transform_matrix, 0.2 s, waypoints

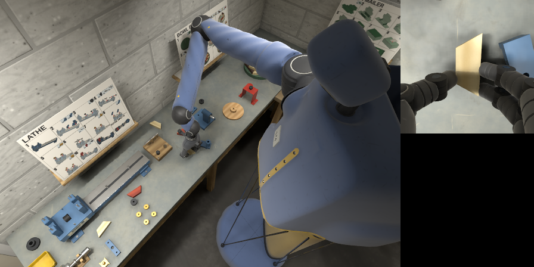R 480 -267 887, 7 -5 -100, -60 -80 0, 26, tips 0 -24 175, 15 24 177, -15 25 177. Base. Camera 370 380 2106, 4 -53 -84, -100 -8 0
matrix: 0.800 -0.597 0.069 0.480 -0.595 -0.802 -0.047 -0.267 0.084 -0.003 -0.996 0.887; gripper: 0.026; thumb: 0.000 -0.024 0.175; index: 0.015 0.024 0.177; middle: -0.015 0.025 0.177
base: 0.000 0.000 0.000

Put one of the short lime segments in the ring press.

matrix: 0.800 -0.596 0.068 0.480 -0.594 -0.803 -0.055 -0.268 0.087 0.003 -0.996 0.912; gripper: 0.011; thumb: 0.000 0.003 0.163; index: 0.015 0.002 0.169; middle: -0.015 0.002 0.169
